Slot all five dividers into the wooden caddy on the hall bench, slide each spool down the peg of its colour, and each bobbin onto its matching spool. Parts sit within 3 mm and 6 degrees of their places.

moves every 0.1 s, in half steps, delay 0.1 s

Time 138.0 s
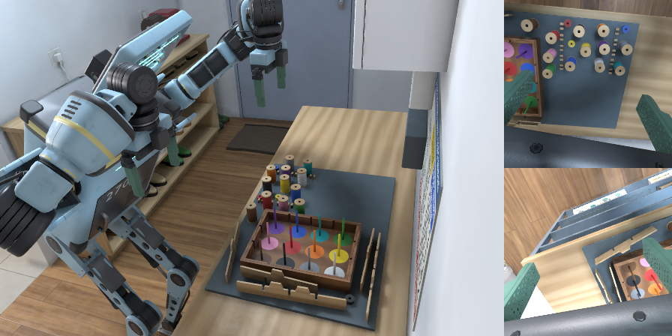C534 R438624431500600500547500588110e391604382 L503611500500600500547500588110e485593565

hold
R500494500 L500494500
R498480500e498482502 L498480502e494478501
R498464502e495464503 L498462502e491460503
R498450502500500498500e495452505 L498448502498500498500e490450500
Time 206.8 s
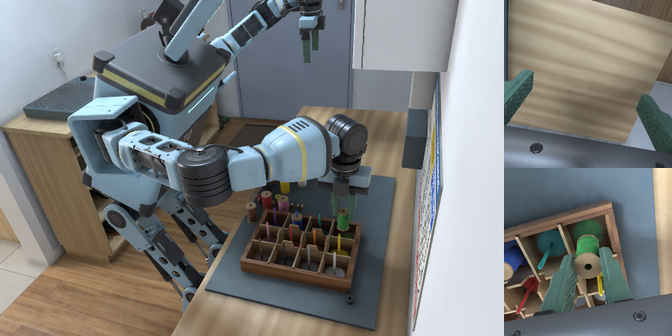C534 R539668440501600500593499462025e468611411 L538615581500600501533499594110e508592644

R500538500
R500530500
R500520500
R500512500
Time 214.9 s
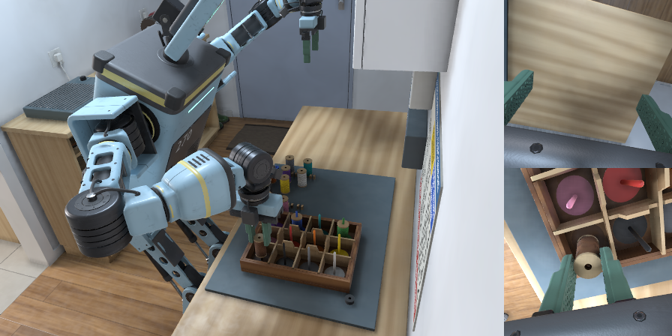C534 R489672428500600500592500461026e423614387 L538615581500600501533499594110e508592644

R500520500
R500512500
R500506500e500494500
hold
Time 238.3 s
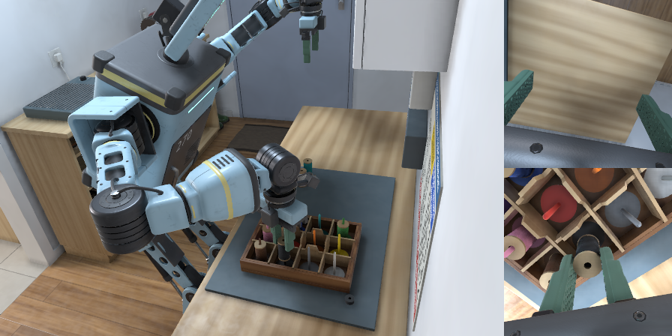C534 R502672423500600500569500427026e432616389 L538615581500600501533499594110e508592644

R500520500
R500512500
R500506500
R500502500
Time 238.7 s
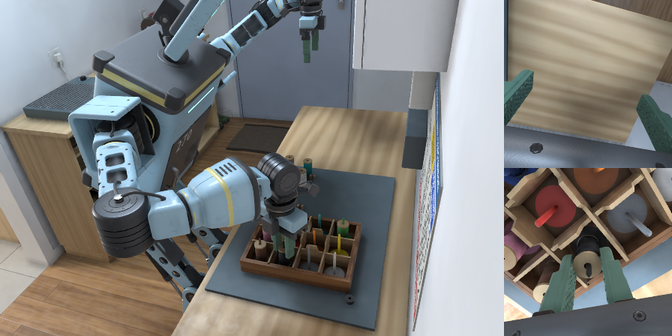C534 R502676423500600500569500428026e432617389 L538615581500600501533499594110e508592644

hold
hold
R500500500500500500515
R500500500500500500510
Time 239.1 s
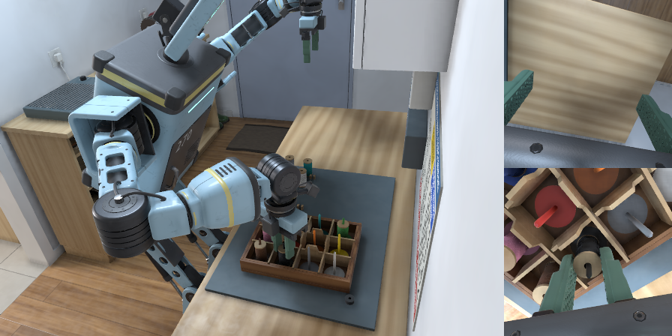C534 R502676423500600500569500428035e432617389 L538615581500600501533500594110e508592644

hold
hold
hold
hold
R500480500
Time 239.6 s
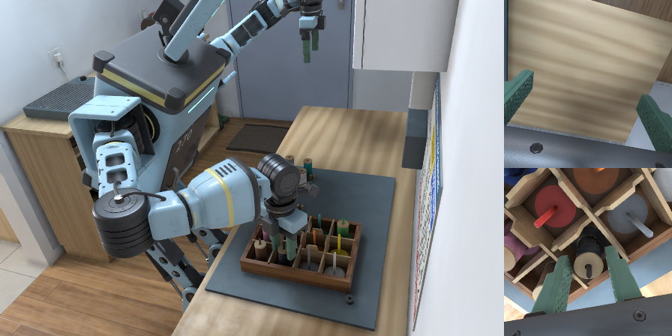C534 R502676423500600500569500428036e432617389 L538615581500600501533500594110e508592644

R500460502500502500504
R500452512500504500500
R502458529500506500500
R505470559500514500500e531478511
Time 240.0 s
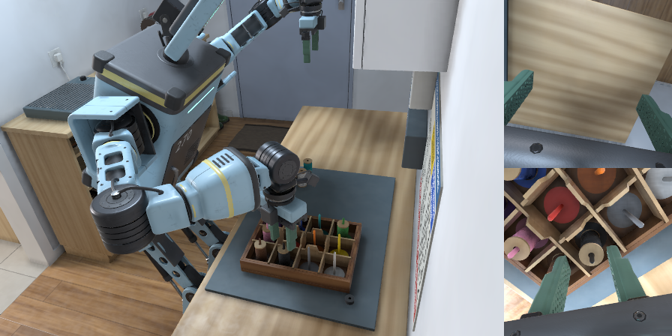C534 R502667426500600500567500426040e434614390 L538615581500600501533499594110e508592644

R508482588500522500500
R510492603500524500500
R510498607500526500500
R508502606500526500500
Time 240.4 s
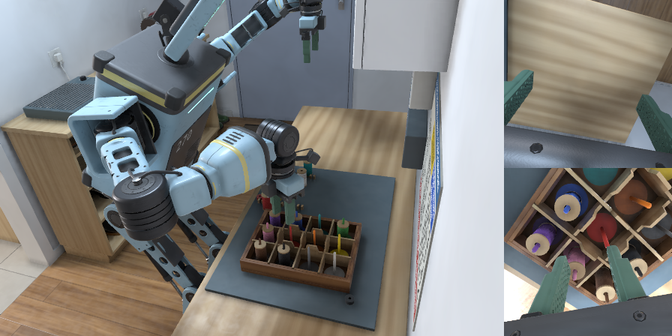C534 R504664446500600500553500415040e446611395 L538615581500600501533499594110e508592644

R508504606500526500500e574494544
R510508607502526500500e573492550
R510508607502526498500e572494556
R508510606500526498500e571498562
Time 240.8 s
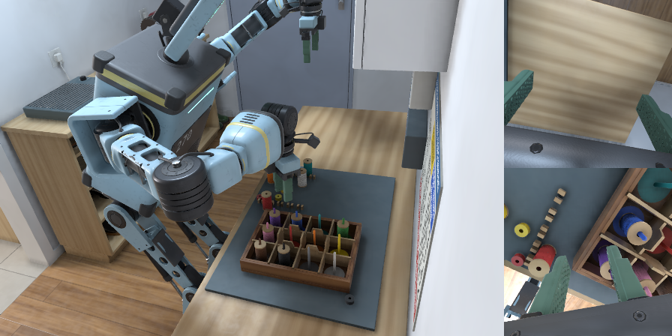C534 R505666470500600500536500407040e462610406 L538615581500600501533499594110e508592644

R508514604500526500500e570502568
R509512601502524500500e564502571
R506516592502522500500e554502567
R506514568500516498500e537504548
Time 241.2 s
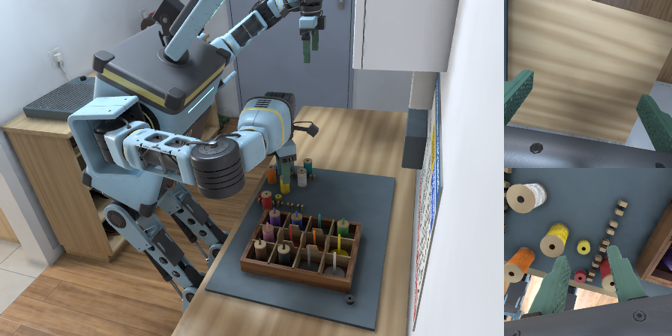C534 R507669491500600500518500402040e476610421 L538615581500600501533499594110e508592644

R504514541500510498500
R501508520502506500500
hold
hold
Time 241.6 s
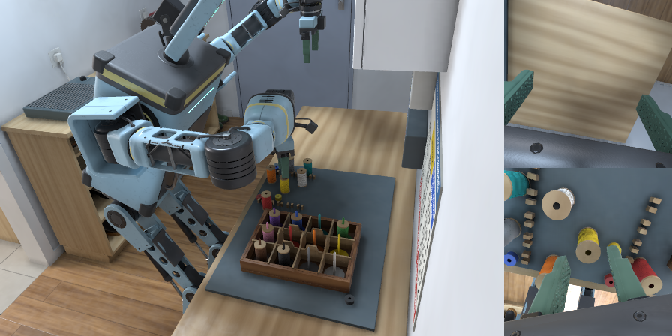C534 R507670497500600500513500401040e479611425 L538615581500600501533499594110e508592644

hold
R500510500
R500520500
R500528500
R500530500
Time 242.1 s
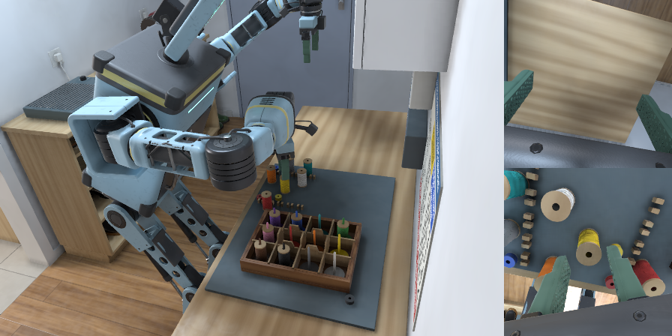C534 R507673497500600500513500401040e479613425 L538615581500600501533499594110e508592644

R498524500
R500512500
R500504500
hold
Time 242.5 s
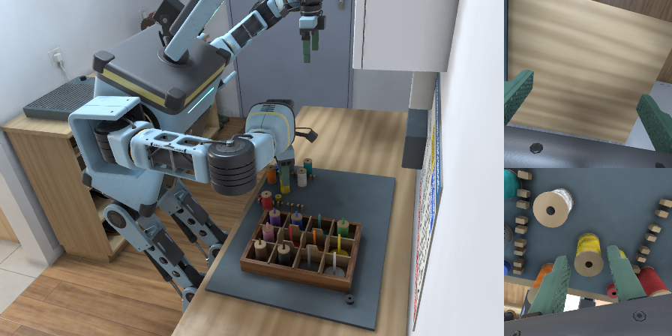C534 R507677497500600500513500401040e479615425 L538615581500600501533499594110e508592644

R500500500500500500481
hold
hold
hold
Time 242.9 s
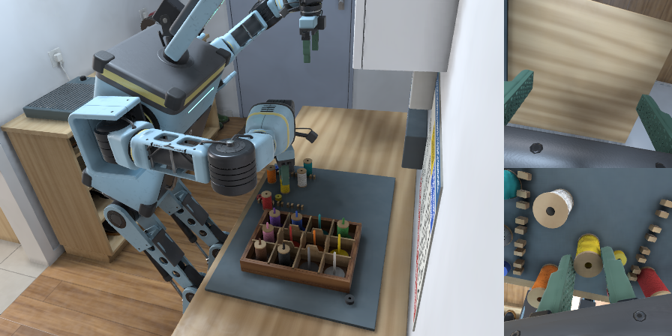C534 R507677497500600500513500401027e479615425 L538615581500600501533500594110e508592644

hold
R500500500500500500491
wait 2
R501482496
R504460490
R511440469
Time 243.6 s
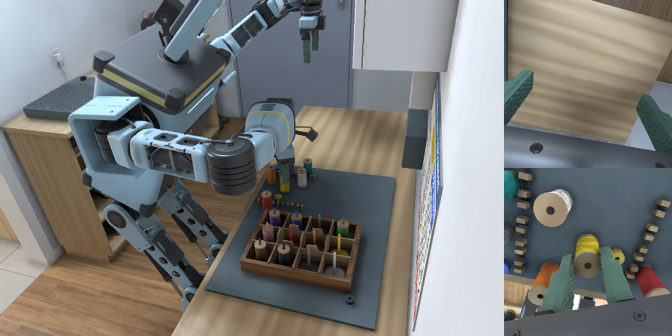C534 R507673496500600500513500401026e479613424 L538615581500600501533500594110e508592644

R519434446
R528442427
R531456416
R534466410
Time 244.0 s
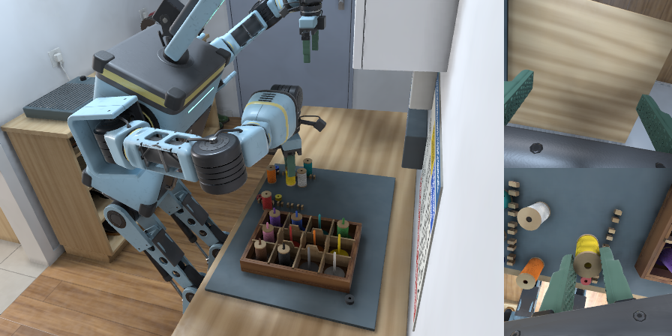C534 R513661482500600501513501401026e472608416 L538615581500600501533500594110e508592644

R535474408
R535480406e465490466
R535484406
R537488407
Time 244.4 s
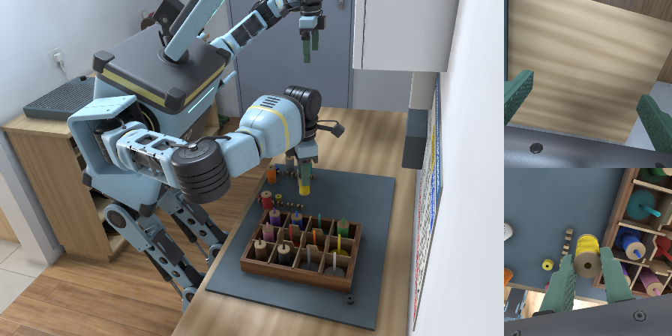C534 R521656462500600501513501401026e465606408 L538615581500600501533500594110e508592644

R537494405
R535496404
R535498406
R534500410498500500500
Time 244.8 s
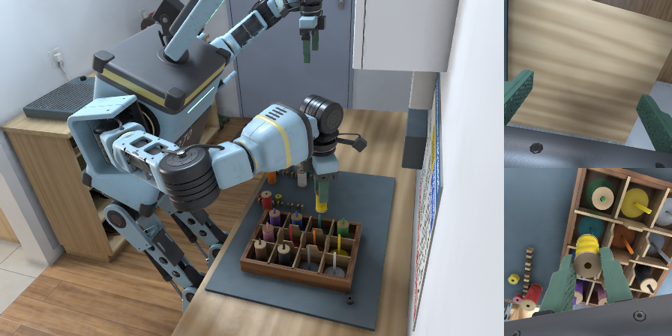C534 R529655441500600501513501401026e461607405 L538615581500600501533500594110e508592644

R531502420
R521504441
R514506462
R507504481
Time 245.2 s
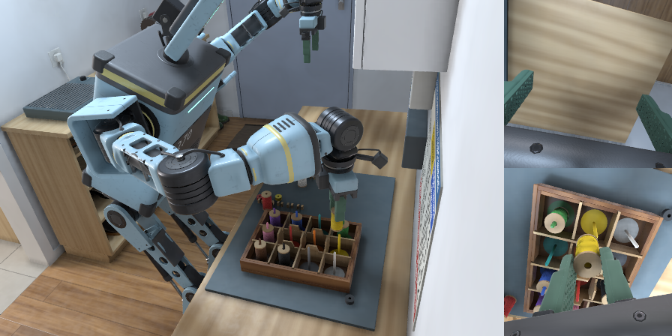C534 R534656428500600500513500401026e461608405 L538615581500600501533499594110e508592644

hold
hold
hold
R500504500
R500510500
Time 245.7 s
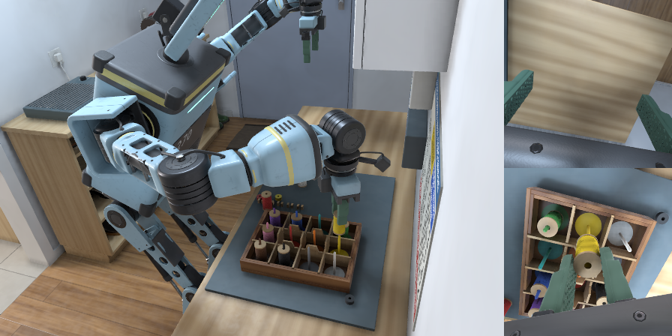C534 R534656427500600500513500401026e461608405 L538615581500600501533500594110e508592644

R500516500
R500520500
R500528500500500498500
R500536500
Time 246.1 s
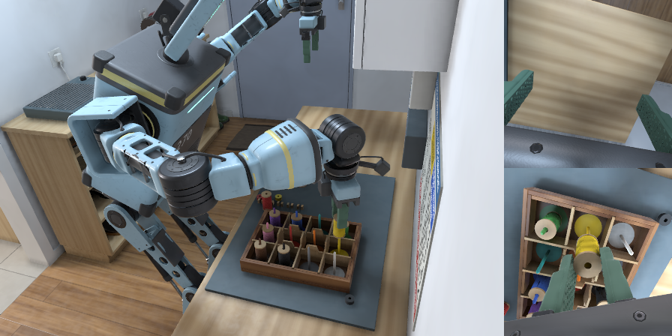C534 R534660427500600500513500401026e460610404 L538615581500600501533500594110e508592644

R500544500500500500500
R500548500
R500544500
R500538500
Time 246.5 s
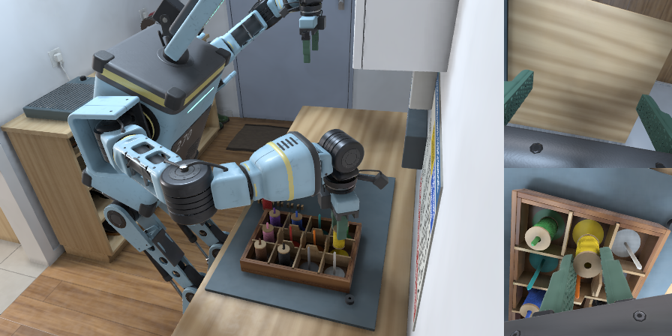C534 R534670427500600500513500401026e460615404 L538615581500600501533499594110e508592644

R500528500e500506500
R500520500
R500510500
R500508500
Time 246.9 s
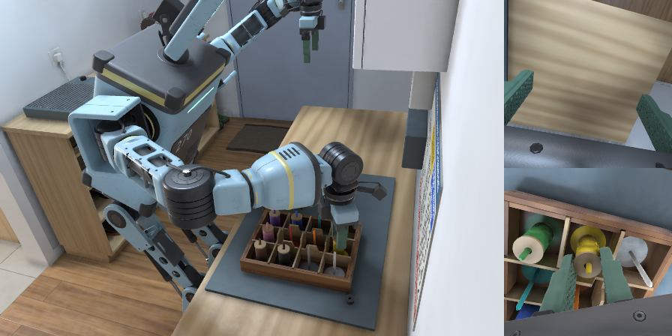C534 R534675427501600500513500401026e460616404 L538615581500600501533500594110e508592644

hold
hold
R500502500500500500515
R500502500500500500510
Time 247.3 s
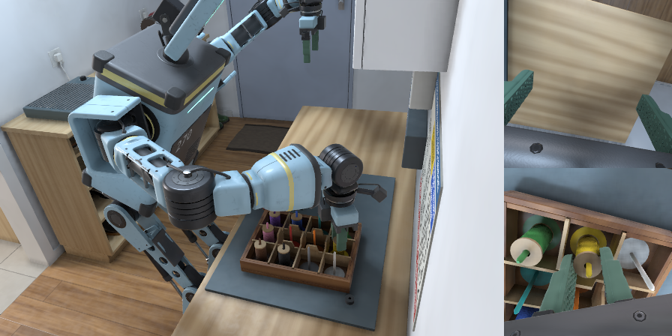C534 R534676427501600500513500401028e460616404 L538615581500600501533499594110e508592644

hold
hold
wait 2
R500478500
R500456502500500500504
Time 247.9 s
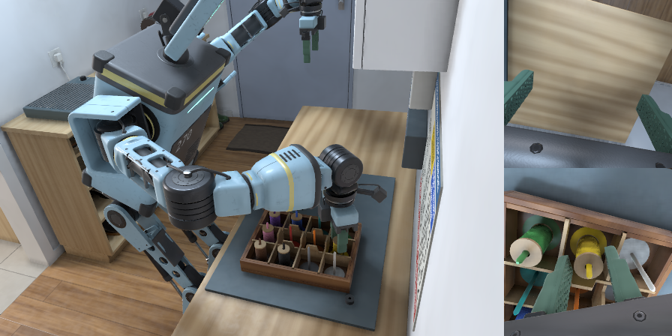C534 R534674427500600500513500401036e460616404 L538615581500600501533499594110e508592644

R498448514
R497456532
R496468564
R494484592
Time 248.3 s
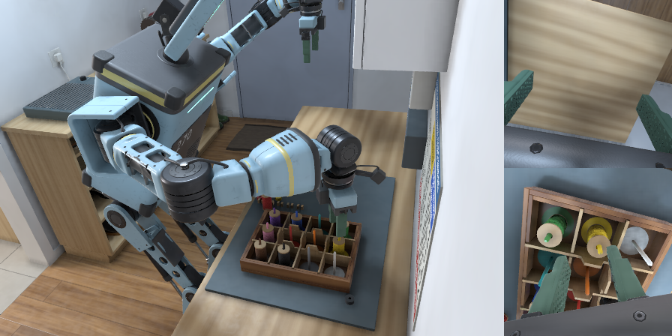C534 R534665434501600500513500401040e462612405 L538615581500600501533499594110e508592644

R491492608
R491498610
R491502610e539492538
R493506610e540494543
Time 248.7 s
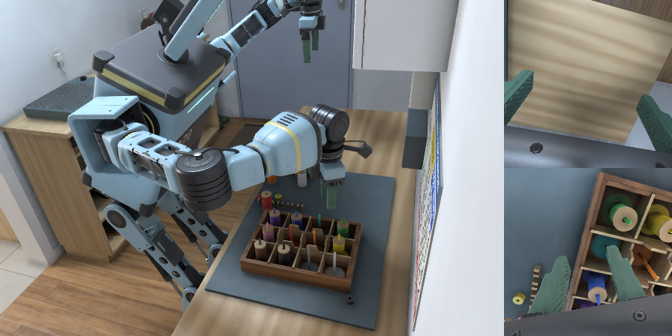C534 R531664458500600499513499401040e469611412 L538615581500600501533499594110e508592644

R493506610e543496549
R491508612
R491508610
R491510610
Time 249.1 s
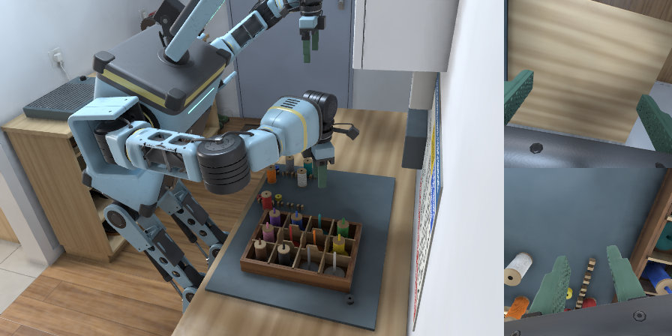C534 R529666482500600499513499401040e478610424 L538615581500600501533499594110e508592644

R491512610
R491512608
R492512604
R493514596502500500500
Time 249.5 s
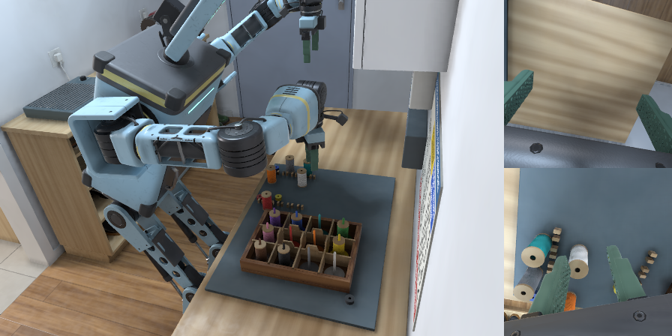C534 R527668505500600499513499401040e486612440 L538615581500600501533499594110e508592644

R495514574
R497510548
R499506522
hold
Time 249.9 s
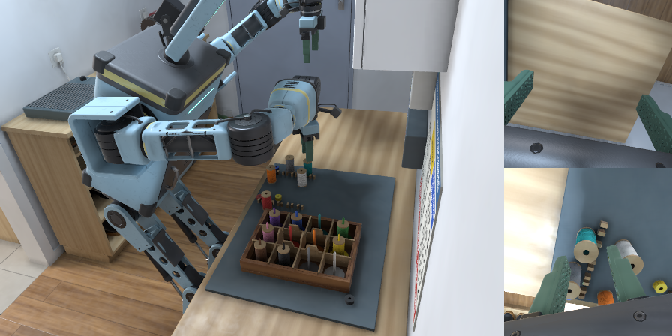C534 R526670517500600500513500401040e489613449 L538615581500600501533499594110e508592644

hold
hold
R500508500
R500518500
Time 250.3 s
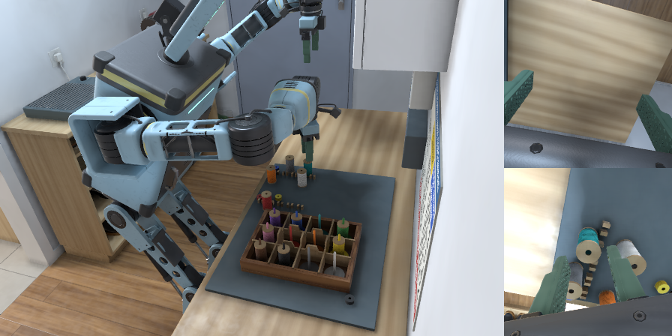C534 R526671517500600500513500401040e489613449 L538615581500600501533499594110e508592644

R500528500
R500532500
R500524500
R500514500
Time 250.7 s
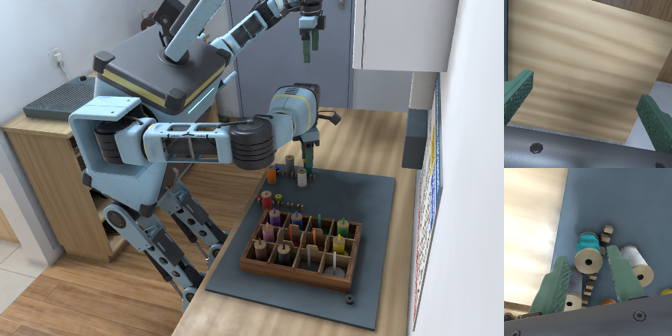C534 R526677517500600500513500401040e489617449 L538615581500600501533500594110e508592644

hold
hold
R500500500500500500481
hold
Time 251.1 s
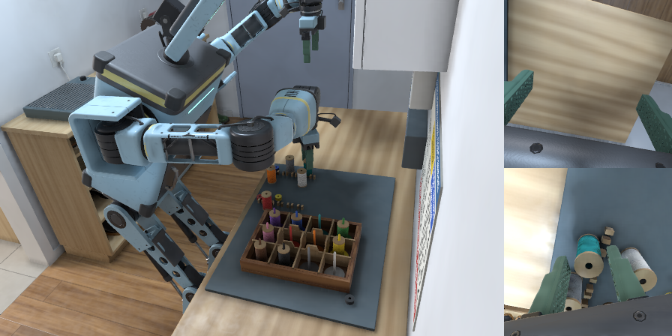C534 R526678517500600500513500401033e489617449 L538615581500600501533500594110e508592644

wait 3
R500500500500500500492
hold
hold
R500478500
R500456500
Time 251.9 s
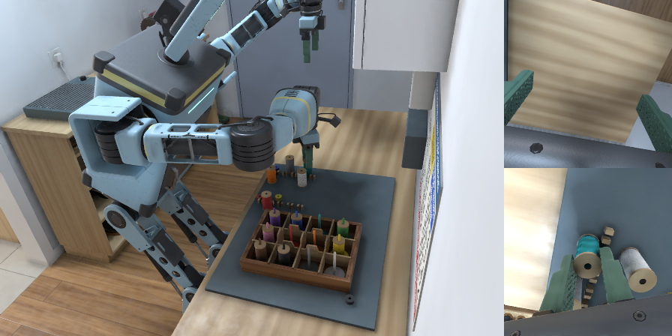C534 R526676517500600500513500401026e489616449 L538615581500600501533500594110e508592644

R499440496
R498436488500498500500
R499444455500490500500
R500456423500482500500
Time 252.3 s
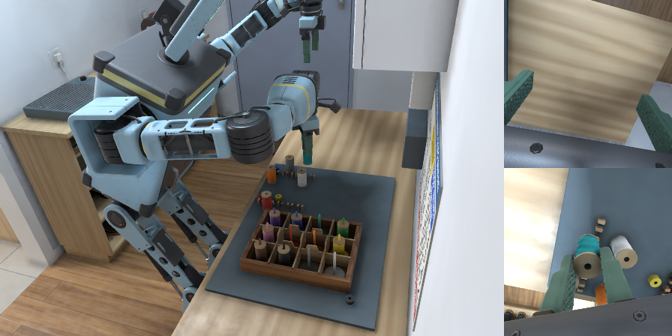C534 R526663512500600500516500401026e488609445 L538615582500600501533500594110e508592644

R499468403500478502500e469478426
R498476396500478502500
R498484394500476500500
R498488394500476500500
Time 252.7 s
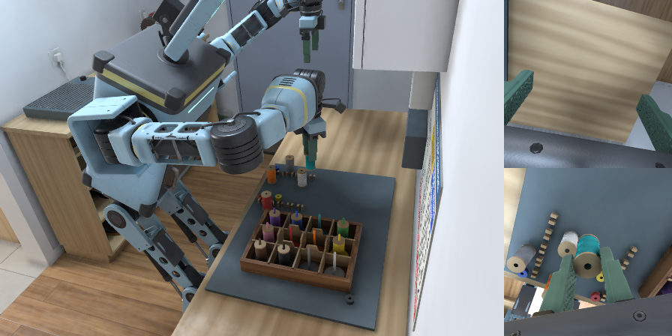C534 R526658490500600500533500406026e480607428 L538615581500600501533500594110e508592644

R498490394498476502500
R496492394498476502500
R496494394500476500500
R498496394500476500500
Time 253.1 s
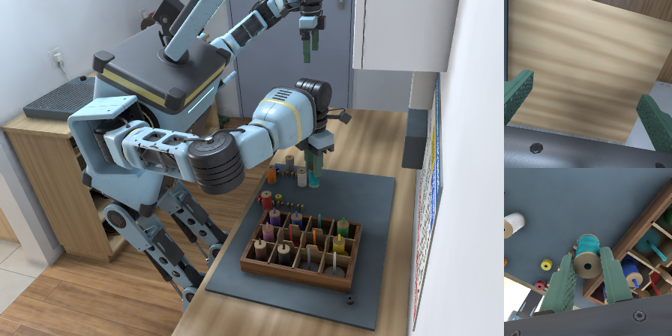C534 R526656467500600500550500413026e470608414 L538615581500600501533500594110e508592644

R500498399500478500500
R498500409498480500500
R499502431498484500500
R499504455500490502500
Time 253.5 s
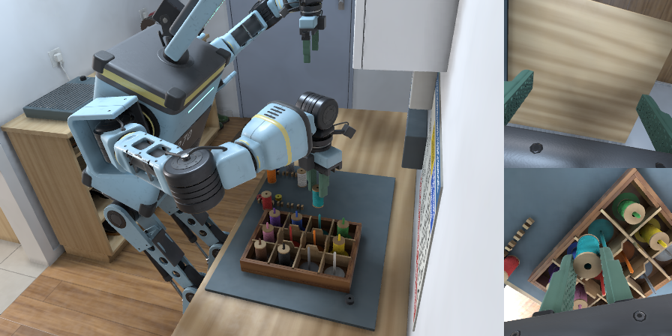C534 R525656448500600500562500422026e461609405 L538615581500600501533500594110e508592644

R499502478
hold
hold
hold
R502506500
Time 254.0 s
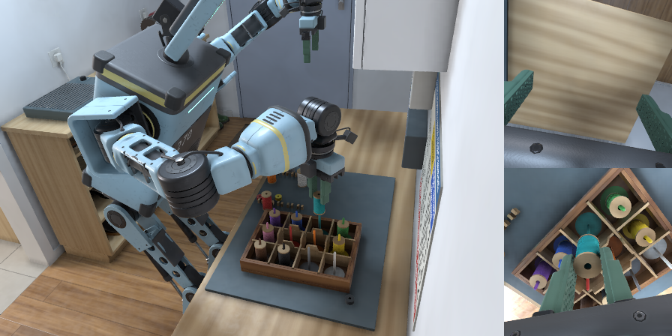C534 R525656445499600500564500423026e461609404 L538615581500600501533500594110e508592644

R502512500
R500516500
R500518500
R500528500
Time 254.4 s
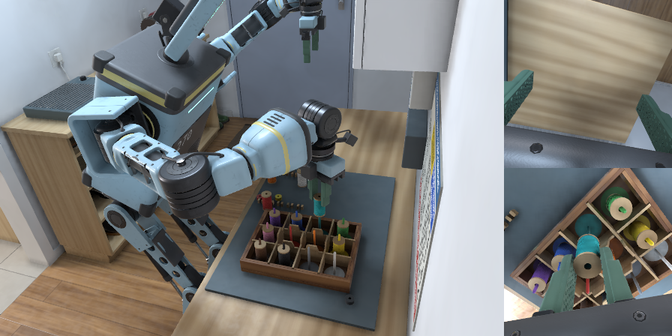C534 R526659445499600500563500423026e461611404 L538615581500600501533500594110e508592644

R500538500
R500544500e498514498
R500548500
R500544500
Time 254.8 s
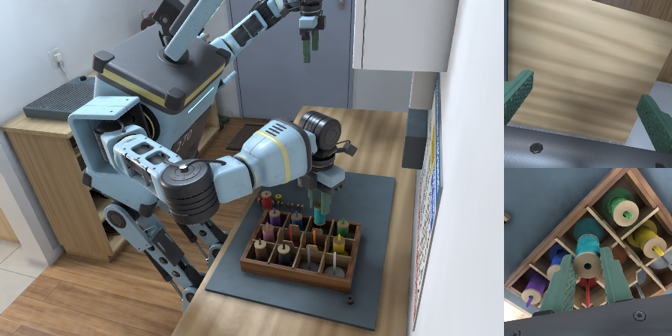C534 R526667445499600500563500423026e461614404 L538615581500600501533499594110e508592644

R498538500500498498500
R500530500
R500520500500500500500
R500512500
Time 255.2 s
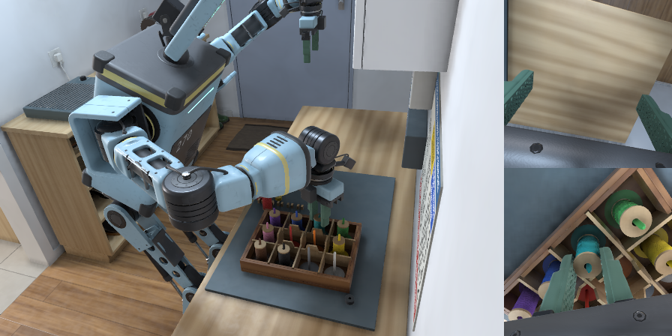C534 R526675445500600500564500423026e460618404 L538615581500600501533499594110e508592644

R500508502
hold
hold
R500502500500500500514
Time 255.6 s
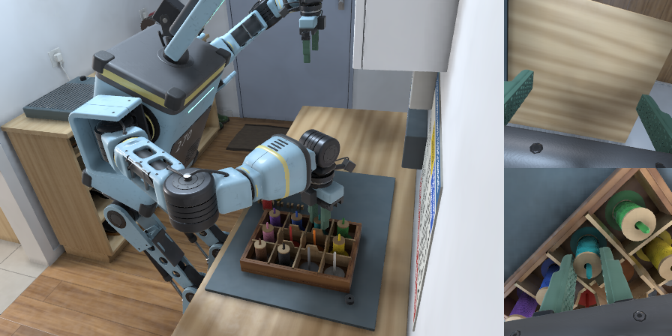C534 R526676445500600500564500423026e460618404 L538615581500600501533499594110e508592644

R500502500500500500510
hold
hold
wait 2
R500480500
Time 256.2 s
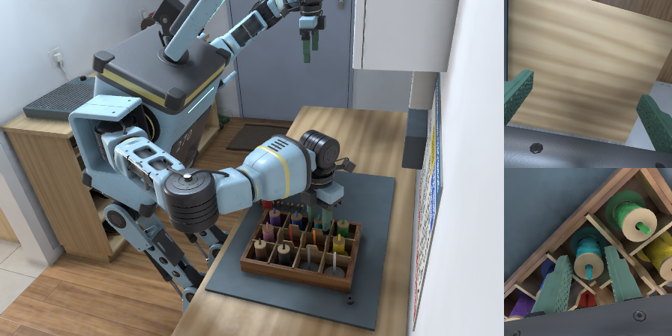C534 R526676445500600500564500423036e460618404 L538615581500600501533500594110e508592644

R500460502500500500504
R499452508
R497456520
R496468550
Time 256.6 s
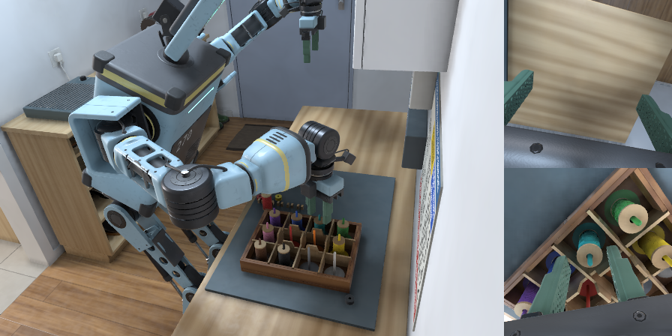C534 R525668446500600500564500423040e461614404 L538615581500600501533499594110e508592644

R496482580
R495494598e543492539
R492502602e544492543
R492508602e545498548
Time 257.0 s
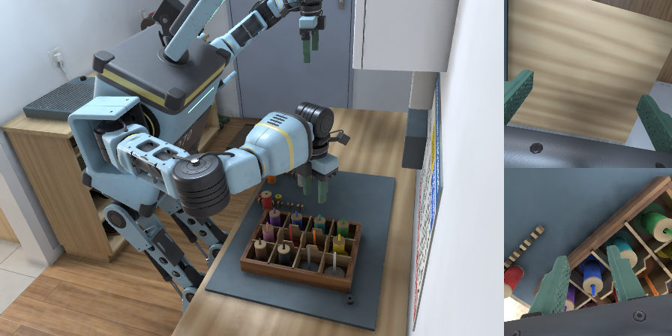C534 R524665464500600500564500423040e469612412 L538615581500600501533499594110e508592644

R493510600e545502551
R493510600e544504555
R493512600e543504561
R493516596e539506561
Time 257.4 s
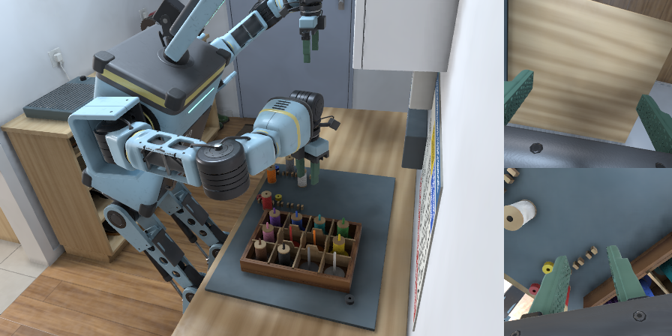C534 R522667486500600500564500423040e479613424 L538615581500600501533499594110e508592644

R495516586
R494516562
R496510540
R497506518
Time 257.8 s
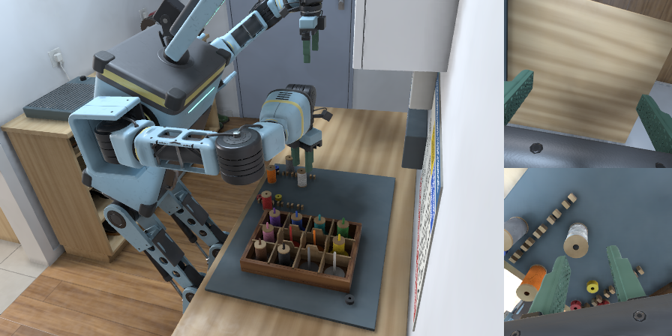C534 R521670502500600500564500423040e484614434 L538615582500600501533499594110e508592644

R499502506
hold
hold
R500508500
R500518502
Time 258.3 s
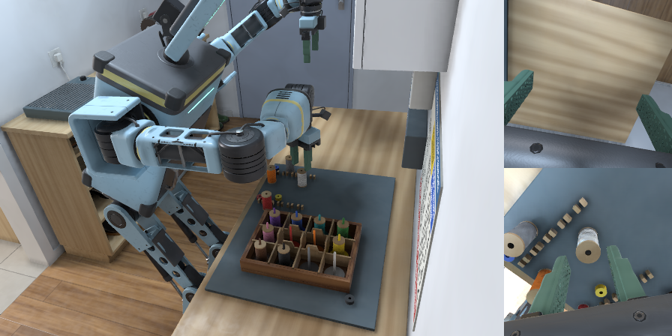C534 R520671503500600500564500423040e485615435 L538615581500600501533499594110e508592644

R500528500
R502532500
R500526500
R500514500
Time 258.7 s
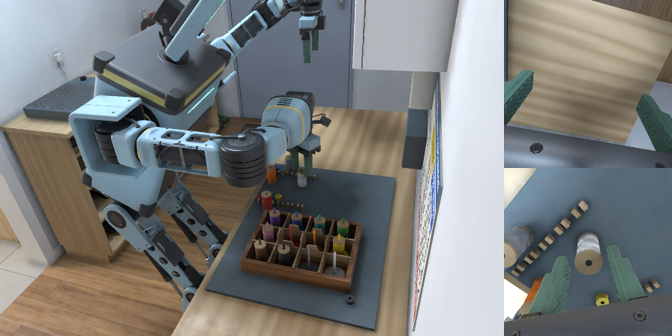C534 R520677504500600500564500423040e485618435 L538615581500600501533499594110e508592644

hold
hold
R500500500500500500481
hold
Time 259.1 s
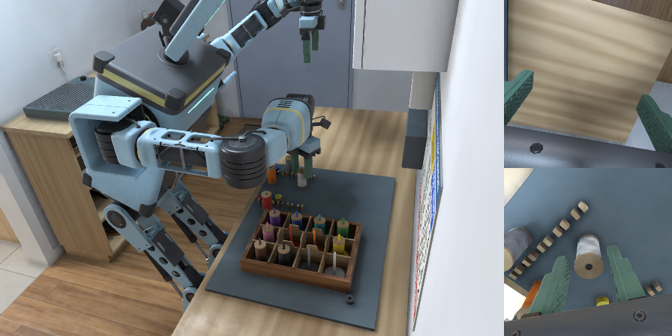C534 R520678504500600500564500423036e485618435 L538615581500600501533500594110e508592644

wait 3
R500500500500500500492
hold
hold
R500478500
R501456494
